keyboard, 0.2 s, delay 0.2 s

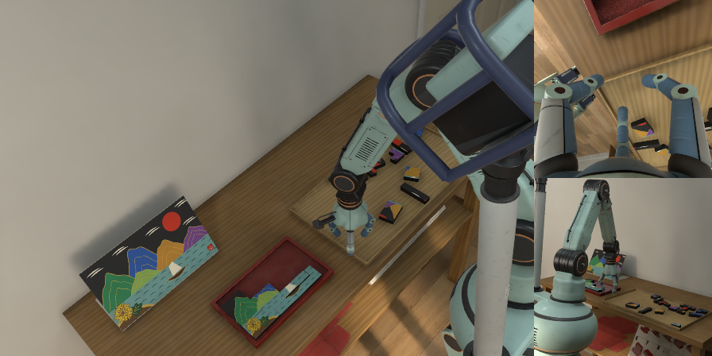R 67 1155 841, -1 100 -1, 10 1 99, 62, tips 0 -39 147, 33 20 147, -34 19 147. Base. Camera 1221, -10 73 68, 99 13 0

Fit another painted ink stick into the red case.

> d36 w46 q9
